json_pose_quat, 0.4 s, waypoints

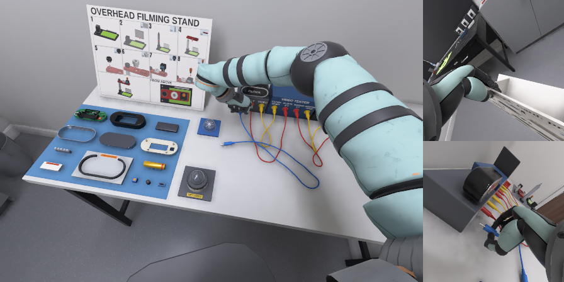R 579 -256 832, 11 -15 -98, -41 -91 10, 2, tips 14 28 90, 16 48 91, 6 38 53. L -129 631 768, 0 -1 -100, 0 -100 1, 0, tips -2 -44 99, 17 -35 100, 4 -50 106. Base. Head -14 46. Camera 153 -18 1321, 55 -17 -82, -24 -97 4
{"right": {"position": [0.579, -0.256, 0.832], "rotation": [0.064, 0.975, -0.203, 0.068], "gripper": 0.002, "thumb": [0.014, 0.028, 0.090], "index": [0.016, 0.048, 0.091], "middle": [0.006, 0.038, 0.053]}, "left": {"position": [-0.129, 0.631, 0.768], "rotation": [0.006, 1.000, -0.002, -0.001], "gripper": 0.000, "thumb": [-0.002, -0.044, 0.099], "index": [0.017, -0.035, 0.100], "middle": [0.004, -0.050, 0.106]}, "base": [0.000, 0.000, 0.000], "head": [-0.250, 0.798]}

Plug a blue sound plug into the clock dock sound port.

{"right": {"position": [0.588, -0.259, 0.831], "rotation": [0.064, 0.962, -0.259, 0.049], "gripper": 0.000, "thumb": [0.015, 0.034, 0.088], "index": [0.017, 0.042, 0.089]}, "left": {"position": [-0.128, 0.632, 0.768], "rotation": [0.005, 1.000, -0.003, -0.001], "thumb": [0.014, -0.058, 0.093], "index": [0.017, -0.033, 0.099], "middle": [0.004, -0.039, 0.101]}, "base": [0.000, 0.000, 0.001]}
